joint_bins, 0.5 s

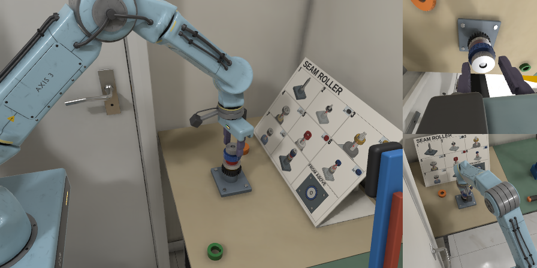R joints -17 45 -5 87 -10 56 -20, 623 145 135, 0 0 -100, 28 -96 0, 48. Torso joints 540. Base. Camera 384 -504 668, 20 78 -60, 97 -24 0

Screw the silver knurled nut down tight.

147 123 155 139 105 121 25 169 129 128 128 128
